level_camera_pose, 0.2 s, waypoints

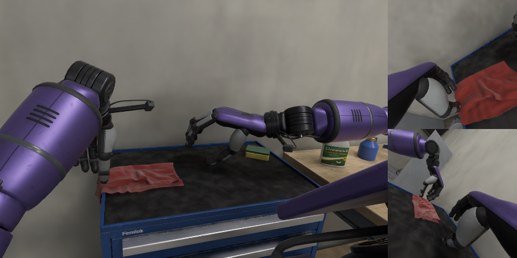R 47 360 830, -59 79 17, -76 -62 21, 70, tips 26 33 218, 37 130 219, 7 130 219, -22 131 213, -48 135 191. L -267 394 717, -1 100 2, 43 2 -90, 46, tips 26 -46 217, 37 -118 220, 7 -119 219, -22 -119 213, -48 -123 191. Camera 431, 2 32 95, 100 -5 0
R512590458441579517424438521070t500500500i500500500m500500500r500500500l500500500 L433599429499600502543502410046t500500500i500500500m500500500r500500500l500500500

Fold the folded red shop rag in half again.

R512590457441579517424438521070t500501500m500499500r500499500l500499500 L433600429500600500543500410053t500507502m500499500
